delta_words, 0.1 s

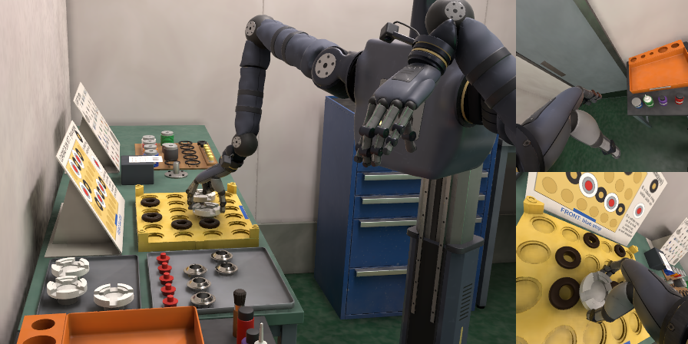R -123 644 1828, 1 100 2, -95 0 30, 79, tips 16 2 125, 24 95 126, 6 95 125, -10 43 56, -22 42 51. L 208 252 1001, 0 100 0, 76 0 65, 96, tips 15 12 123, 21 -106 124, 4 -106 125, -13 -107 122, -28 -104 102. Base. Camera 1524, 1 28 96, 100 -3 0

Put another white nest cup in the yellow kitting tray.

R up 1 close 1t500499500i500501500m500501500r500500500l501499501 L right 0 B500500500
